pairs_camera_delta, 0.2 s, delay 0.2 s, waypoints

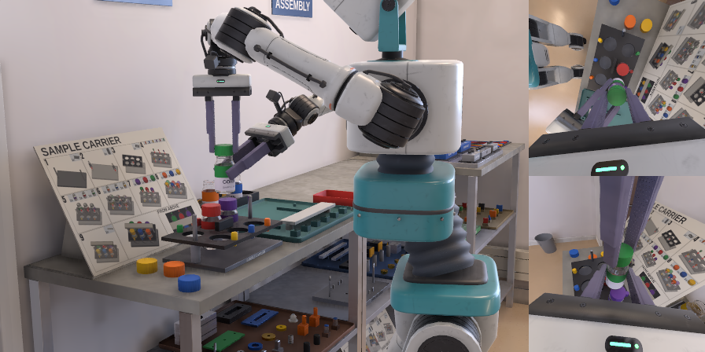R -89 -11 1613, -72 59 -38, -55 -14 82, 46. L -93 -66 1601, 2 99 17, -100 0 7, 42. Base. Camera 446, -2 -99 -17

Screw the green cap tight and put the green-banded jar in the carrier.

R: position x=-1 y=+0 z=+0 grip=-10 | L: position x=+0 y=+12 z=+2 rotation rx=+0.0 ry=+0.0 rz=+0.0 grip=-10 | base forward=+0 left=+0 turn_left=+0.0
